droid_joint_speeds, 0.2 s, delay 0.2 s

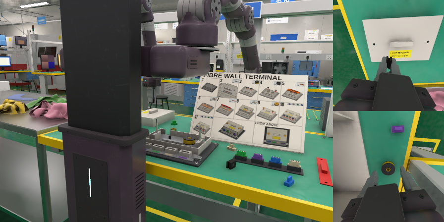R joints 12 60 39 43 0 37 -117, 533 -288 54, 0 0 -100, 97 25 0, 64. L joints 3 46 27 88 -1 18 -107, 457 209 103, 0 1 -100, -97 26 0, 14. Torso joints 809. Base. Camera -614 -443 308, 87 45 -21, 47 -88 2

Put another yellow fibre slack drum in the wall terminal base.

[0.01, 0.31, -0.10, -0.17, 0.00, -0.03, -0.01, 0.32, 0.00, 0.00, 0.00, 0.00, 0.00, -0.01, -0.01, 1.00, 0.000, 0.000, 0.000, 0.00]
